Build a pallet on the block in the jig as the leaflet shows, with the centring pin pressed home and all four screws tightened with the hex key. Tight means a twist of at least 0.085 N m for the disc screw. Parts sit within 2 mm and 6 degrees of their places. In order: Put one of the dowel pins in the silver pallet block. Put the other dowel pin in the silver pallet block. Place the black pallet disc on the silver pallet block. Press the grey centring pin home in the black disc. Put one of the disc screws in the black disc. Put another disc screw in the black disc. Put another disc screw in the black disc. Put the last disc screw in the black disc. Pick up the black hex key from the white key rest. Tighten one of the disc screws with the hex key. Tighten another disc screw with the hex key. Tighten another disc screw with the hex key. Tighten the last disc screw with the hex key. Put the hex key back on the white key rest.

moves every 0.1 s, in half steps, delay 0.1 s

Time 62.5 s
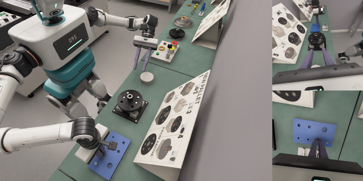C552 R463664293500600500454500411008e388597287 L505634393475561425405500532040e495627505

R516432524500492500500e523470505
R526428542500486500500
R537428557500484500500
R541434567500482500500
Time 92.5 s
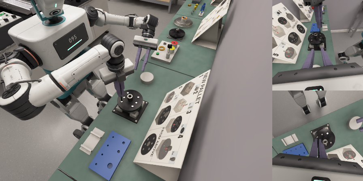C552 R483633353500600500580500560004e424578307 L505634393475562425405500532030e495624506

R500502500500392500500
R500500500500392500500e503508500
R500500500499392499500
R500500500499400499500
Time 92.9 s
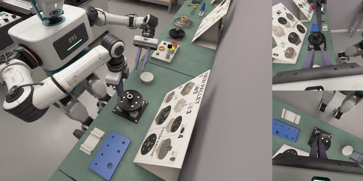C552 R483633353500600501522499598004e425581306 L505634393475562425405500532030e495624506

R499508499499438501500
R500514500500478500500
R500512500500496500500
hold
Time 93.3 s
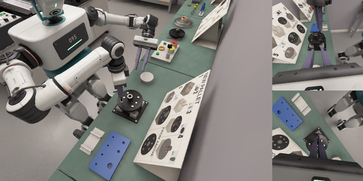C552 R482635353500600500474500597004e426583306 L505634393475562425405500532030e495624506

hold
R500504500500546500500
R500504500500594500500
R500504500500612500500e494484500
R500504500500612500500
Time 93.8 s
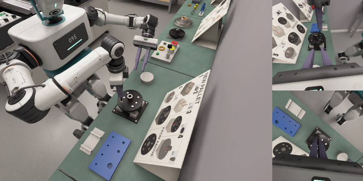C552 R482635353500600500507500600004e425582306 L505634393475562425405500532030e495624506

R500504500500612500500
R501504501500612500500
R501504501500612500500
R501504501501614499500
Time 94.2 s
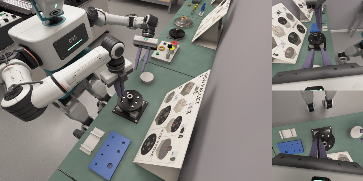C552 R482635353500600500578501562004e425579307 L505634393475562425405500532030e495624506

R500504500501614499500
R500504500501612499500e494482500
R501504501500612500500
R501504501500612500500
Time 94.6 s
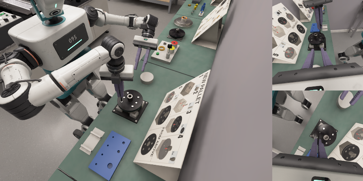C552 R482635353500600500599500484004e424576307 L505633393475562425405500532030e495624506

R501504501500612500500
R500504500501612499500
R500504500501612499500
R500504500500612500500e492478503
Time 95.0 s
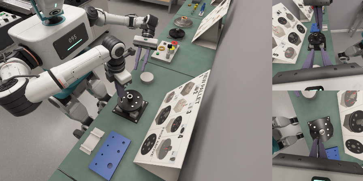C552 R483635353500600500554500416004e423573307 L505634393475562425405500532030e495624506

R501504501500612500500
R501504501500612500500
R500504500500612500500
R500504500500612500500
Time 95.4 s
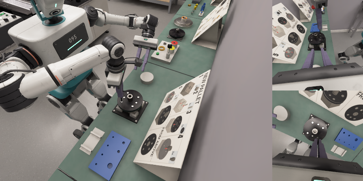C552 R483635353500600500474500403004e422569308 L505634393475562425405500532030e495624506

R500504500500612500500
R500504500500612500500
R500504500500612500500e495476509
R500504500500612500500
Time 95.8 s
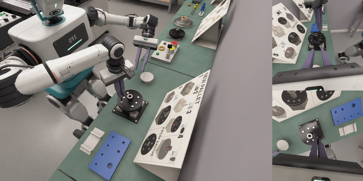C552 R483635353500600500411500454004e421566309 L505634393475562425405500532030e495624506

R500504500500612500500
R500502500500604500500
R500496500500566500500
R501488501500516500500
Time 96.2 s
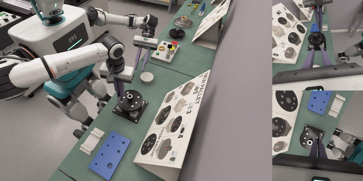C552 R483635353500600500406500533004e420561311 L505634393475562425405500532030e495624506

R501488501500460500500
R500494500500416500500
R500500497500396500500
R501500499500392500500e504516493
